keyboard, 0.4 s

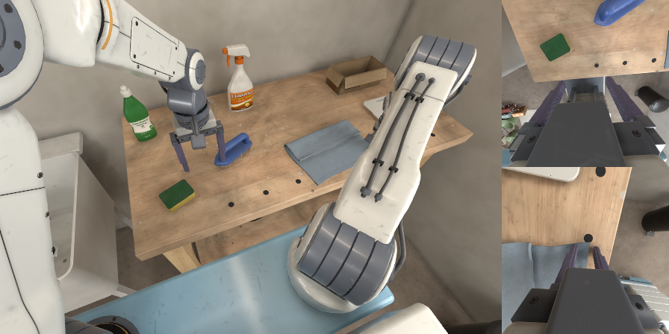R 472 659 569, 25 96 12, 45 0 -89, 30. L -114 458 361, 0 100 0, 93 0 37, 80. Camera 1555, 0 80 60, 100 0 0

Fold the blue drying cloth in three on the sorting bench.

R> a3 w6 x15
